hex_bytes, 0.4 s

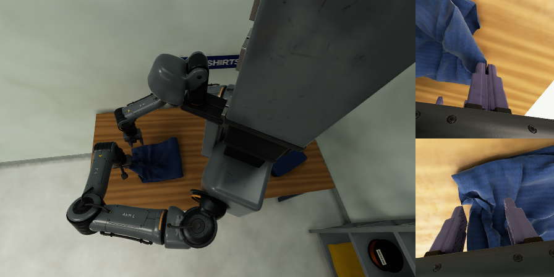R -351 1133 508, 2 99 -10, 97 0 25, 53. L -364 1068 344, -3 99 10, -97 0 -25, 2. Base. Camera 1271, 7 89 44, 100 -8 0

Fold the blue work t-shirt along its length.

7B28EB7D48497F97F880B7E48B79247A57FE7F1FCD800800800
